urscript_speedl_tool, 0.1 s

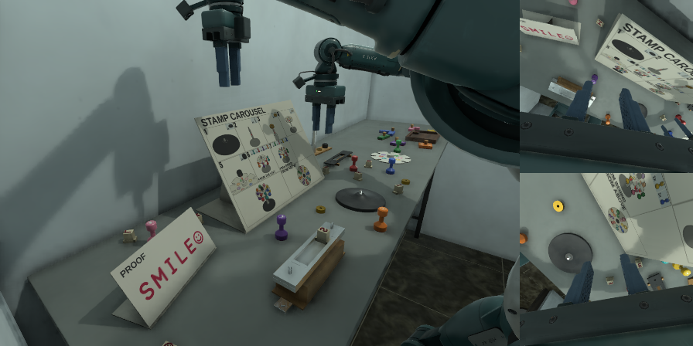R 182 172 782, 0 100 0, -55 0 83, 40. L -64 24 593, 0 100 0, 37 0 93, 40. Base. Camera 374, -1 37 93, 100 2 0

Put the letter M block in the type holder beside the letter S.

speedl(in_tool([0.000, 0.000, 0.000, 0.00, 0.00, 0.00]), a=5) # right
rq_move(162) # right
speedl(in_tool([0.016, -0.035, 0.040, -0.06, 0.00, 0.13]), a=5) # left
rq_move(163) # left
set_base([0.004, 0.002, 0.00])
